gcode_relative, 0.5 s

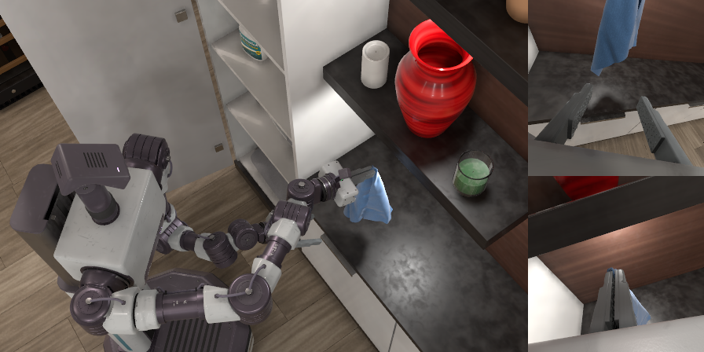R 654 302 450, 75 60 -26, 63 -78 0, 2. L 503 223 200, 83 39 -41, 42 -91 0, 70. Camera 685 -598 2037, -17 46 -87, 98 19 -9

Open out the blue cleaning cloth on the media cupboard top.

T1 G91 G1 X0.0 Y0.0 Z0.0 A0.0 B0.0 C0.0 S0.0
